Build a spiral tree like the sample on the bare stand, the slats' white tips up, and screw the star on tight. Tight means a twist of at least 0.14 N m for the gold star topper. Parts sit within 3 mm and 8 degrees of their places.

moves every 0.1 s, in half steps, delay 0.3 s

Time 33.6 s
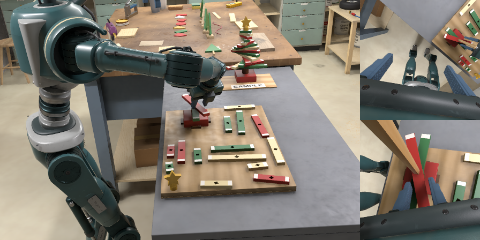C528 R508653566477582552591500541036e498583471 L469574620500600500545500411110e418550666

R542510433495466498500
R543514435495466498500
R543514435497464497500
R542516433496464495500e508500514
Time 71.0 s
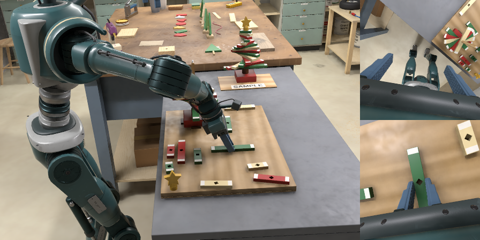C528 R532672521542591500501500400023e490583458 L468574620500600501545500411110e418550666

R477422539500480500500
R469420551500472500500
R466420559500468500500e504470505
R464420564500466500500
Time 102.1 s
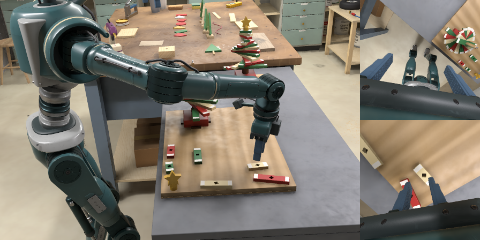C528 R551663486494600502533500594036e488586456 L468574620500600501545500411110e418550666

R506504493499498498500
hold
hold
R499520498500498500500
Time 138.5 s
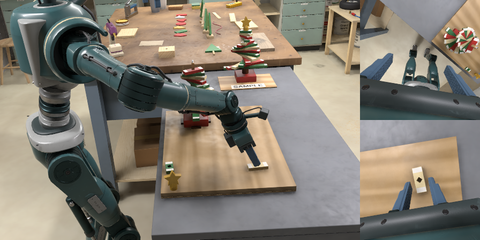C528 R547666493542591505512500401036e475583443 L468574620500600501545500411110e418551666

R505524502
R503522501
R500514500
R500508500500500500480
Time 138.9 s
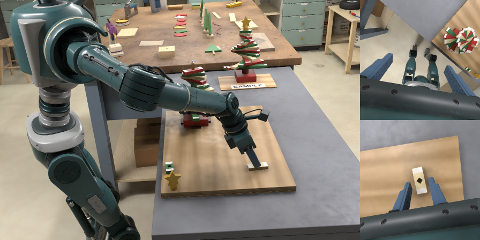C528 R547668493542591505512500401036e476583444 L468574620500600501545500411110e418551666

hold
R500502500
hold
hold
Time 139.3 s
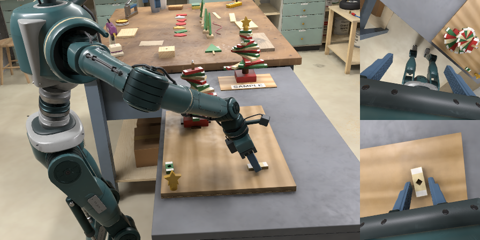C528 R548672494542591505512500401026e478584445 L468574620500600501545500411110e418551666

R498476501
R496450506500498500490
R483434528500492500500
R471432551498486501500
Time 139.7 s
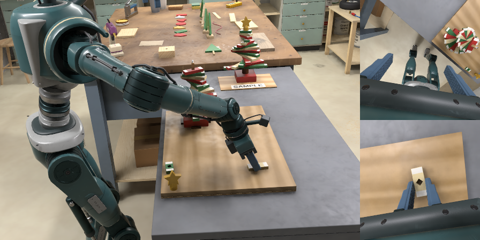C528 R548670494542591505512500401024e477584445 L469574620500600501545500411110e418551666

R461436570498480501500
R455440576501478502500
R454440579501478502500
R454440579500478500500
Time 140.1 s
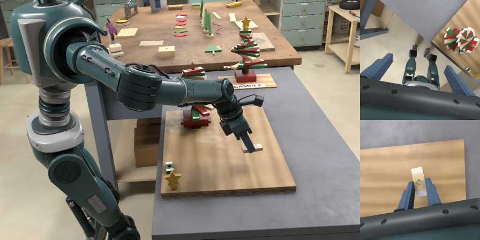C528 R542656503542591509521499402023e475582443 L468574620500600501545500411110e418551666

R454442579500478500500
R454442579500478500500e526484522 Le500500500
R454442577501478502500e531480528
R455440576501478502500e533478534
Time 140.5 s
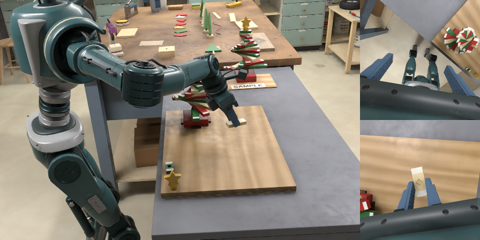C528 R533644518540591514535500406023e476581444 L468574620500600501545500411110e418551666

R454442577500478500500
R454440579500478500500
R454440579500478500500
R454440579500478500500
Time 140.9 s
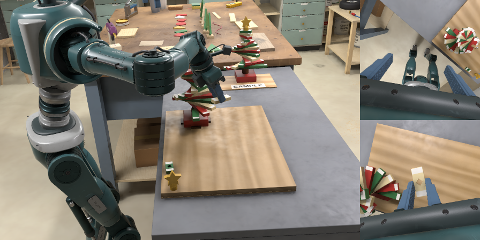C528 R522630537536591522552500415023e485576452 L468574620500600501545501411110e418551666

R454442577500478500500
R457444574501480502500
R464454560501484502500
R476468542500488500500
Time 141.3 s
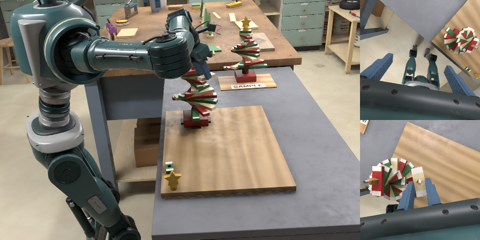C528 R512617554533591527565499424023e493570464 L468574620500600501545500411110e418551666

R487484522
hold
hold
hold
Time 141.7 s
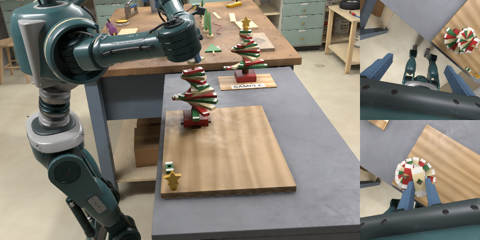C528 R506609564530591530572500430023e497566472 L468574620500600501545500411110e418551666

R497502519
R492504538500498500500e514486540
R489506543
R492508533
R495516519
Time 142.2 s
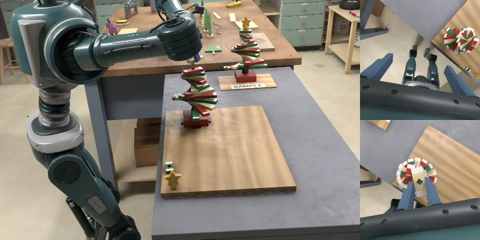C528 R506609565529591530572500430023e498565474 L468574620500600501545501411110e418551666

R499522507
R500526500
R499526498
R499528498
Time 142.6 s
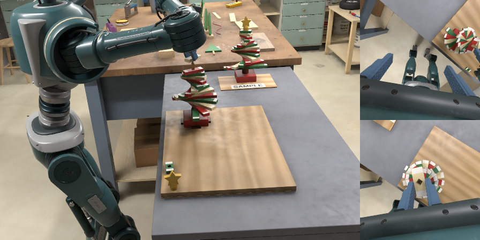C528 R504611573529591530572500431023e501564482 L468574620500600501545500411110e418551666

R502530499
R502522499
R500510500500500500515
R500502500500500500513
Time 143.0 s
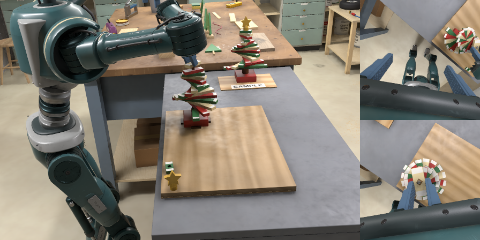C528 R503617573529591530572500431023e501566482 L468574620500600501545500411110e418551666

hold
hold
hold
hold
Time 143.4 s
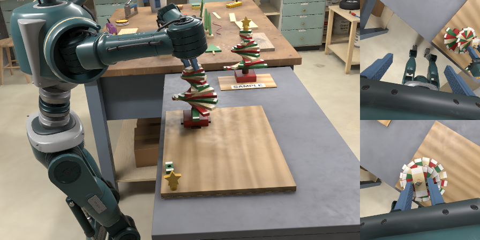C528 R504620573529591530572500431036e501568482 L468574620500600501545500411110e418551666

hold
R494478491
R487462479500496500500
R481482458500484500500
R476516436500472500500
R476542425501466502500
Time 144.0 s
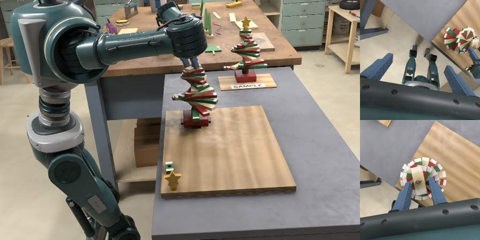C528 R502616571529591531573500432036e500566480 L469574620500600500545500411110e418551666

R478552425501464502500
R478558425500464500500
R477558423500464500500
R477558421501466502500
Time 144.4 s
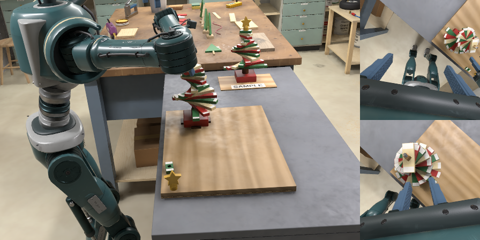C528 R498623556521591537587500451036e492573460 L469574620500600500545500411110e418551666

R476560419501468502500
R476560419500470500500
R478560420500472500500
R480558420500474500500
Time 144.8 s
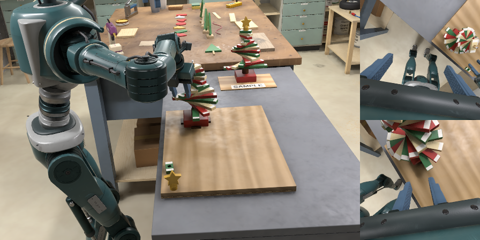C528 R493636538511591541597500474036e474580442 L468574620500600500545500411110e418551666

R480560418500476500500e412502464
R477560417500480500500e417502471 Le502502499
R480560418500482500500
R480558420500482500500
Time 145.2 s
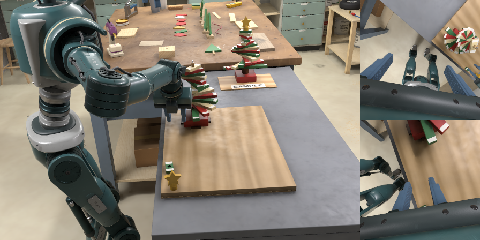C528 R488649521503591542600500493036e454581432 L468574620500600500545500411110e418551666

R481558421500482500500
R485546437500486500500
R488532455500492500500
R495516476499496498500
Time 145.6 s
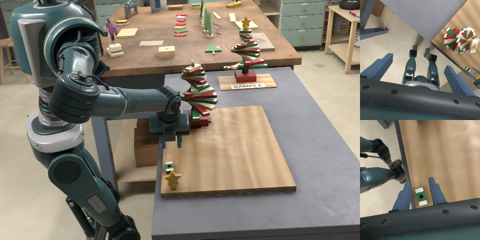C528 R484660505498591542600500505036e443580429 L468574620500600501545500411110e418551666

hold
R500500500
hold
hold
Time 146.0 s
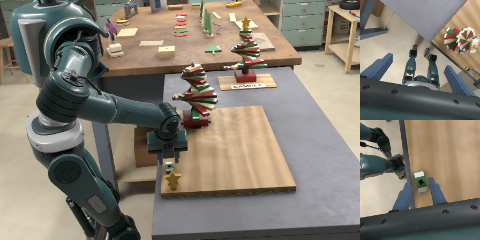C528 R482666496496591542599500510036e438578428 L468574620500600501545500411110e418551666

hold
R499520498
R500538496e523510504
R502532495
R502514499500498500480
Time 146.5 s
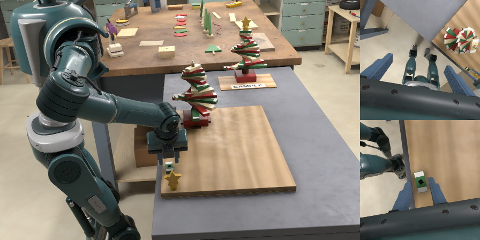C528 R482666497496591542599500510036e438578428 L468574620500600501545500411110e418551666

R500506500
hold
hold
R501476502500502500500
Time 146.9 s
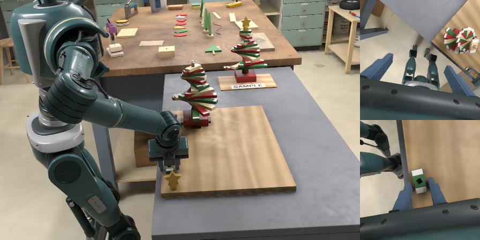C528 R482672496496591542599500511031e442579428 L469574620500600501545500411110e418551666

R503448507
R508432529500506500490
R514428555500512500500e507506501
R520430572500514500500e532512504
